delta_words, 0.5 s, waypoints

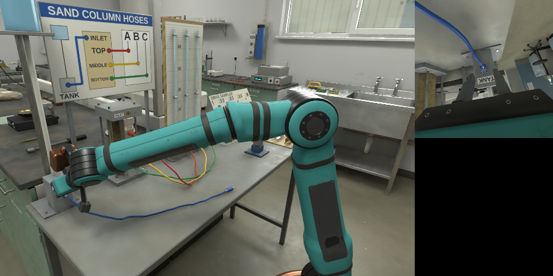R -422 449 674, -60 64 48, -63 0 -78, 40. Base. Camera 1371, 1 36 93, 100 -4 0

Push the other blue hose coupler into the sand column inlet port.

R right 142 up 59 near 27 cw 24 B500500500
